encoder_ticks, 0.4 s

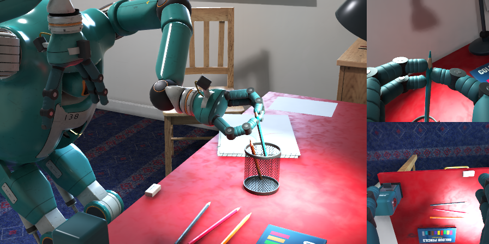R joints 122 100 -65 111 113 -106 -47, 437 -347 245, 0 0 -100, 0 100 0, 126, tips 0 -75 146, 12 74 147, -12 74 147. L joints 139 13 -119 71 -156 69 4, 732 -135 200, 100 -7 -5, -9 -85 -52, 3, tips 0 12 129, 12 -8 130, -12 -8 131. Torso joints 333. Camera 1021 -972 536, -45 81 -36, 88 48 -2
3440,3185,1306,3308,3330,847,1518,126,0,-75,146,12,74,147,-12,74,147,3630,2194,693,2852,276,2834,2094,3,0,12,129,12,-8,130,-12,-8,131,333

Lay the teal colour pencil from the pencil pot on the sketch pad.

3439,3185,1305,3308,3329,848,1517,126,0,-75,146,12,74,147,-12,74,147,3686,2332,736,3000,429,2772,1999,0,0,10,128,12,-6,129,-12,-6,130,334
